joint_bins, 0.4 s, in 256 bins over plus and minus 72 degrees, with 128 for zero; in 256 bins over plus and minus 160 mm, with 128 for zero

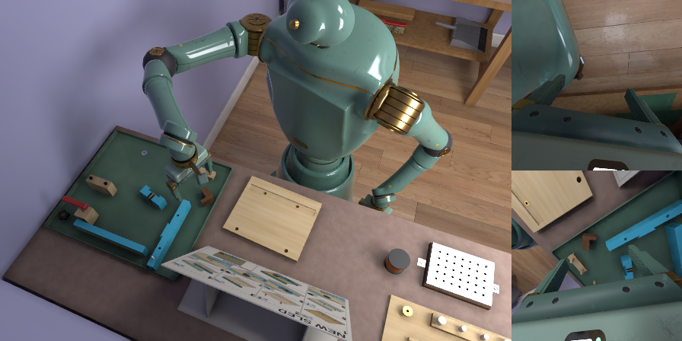R joints 108 24 -88 87 135 -116 13, 542 -98 970, -1 0 -100, 100 0 -1, 110. L joints -31 23 -21 77 12 -34 37, 21 302 416, 0 0 -100, 0 100 0, 110. Torso joints 243. Base. Camera 815 397 1871, -39 -36 -85, -65 76 -3

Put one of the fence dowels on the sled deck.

127 134 127 139 125 132 134 172 128 128 128 128 128 128 128 255 128 128 128 128
